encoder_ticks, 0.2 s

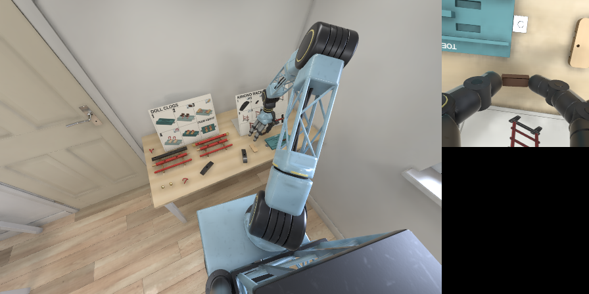R joints 36 47 12 100 -22 42 -110, 627 -312 82, -15 -3 -99, -19 98 -1, 29, tips 0 -27 176, 30 99 174, 0 25 178, -30 99 175. Torso joints 505. Base. Camera 10 184 906, 56 -16 -81, -27 -96 0
2454,2585,2190,3189,1797,2529,797,29,0,-27,176,30,99,174,0,25,178,-30,99,175,505,0,0,2048

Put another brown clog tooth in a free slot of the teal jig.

2501,2591,2189,3161,1797,2554,754,14,0,-22,175,30,97,175,0,16,176,-30,98,175,504,0,0,2048
